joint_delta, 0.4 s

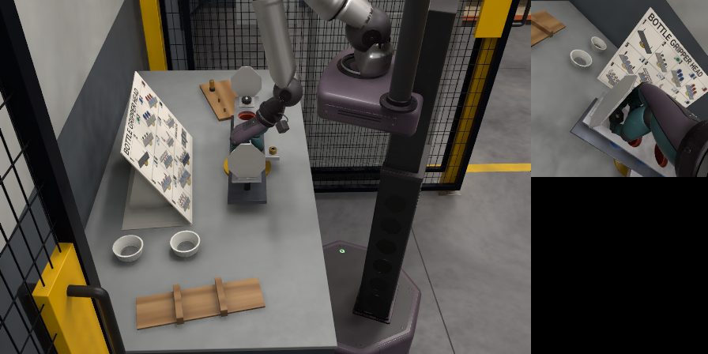R joints -22 55 24 137 27 -51 -23, 308 235 148, 0 0 -100, 88 47 0, 16, tips 14 25 124, 15 66 125, 7 45 63, -10 43 56, -22 42 50. Torso joints 864. Base. Camera -146 1282 1033, 27 -72 -63, -93 -36 0

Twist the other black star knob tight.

R498499501500507499501517t501487500i500513500m500499505r500498503l500499502 B500500500
